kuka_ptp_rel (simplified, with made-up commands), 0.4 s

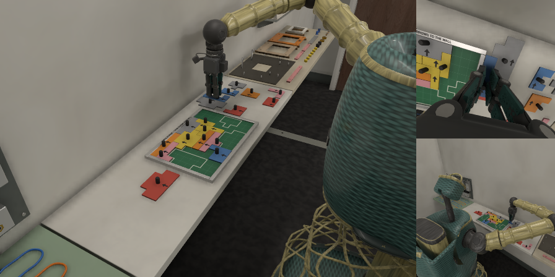R joints 120 54 61 118 103 79 -115, 643 -242 87, 0 0 -100, -12 -99 0, 12. Torso joints 505. Camera 242 836 657, 30 -76 -57, -93 -37 1

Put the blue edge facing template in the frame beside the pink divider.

PTP_REL {A1 -0.80, A2 -8.90, A3 1.67, A4 1.43, A5 1.62, A6 -3.22, A7 9.28}
GRIP(6.7)
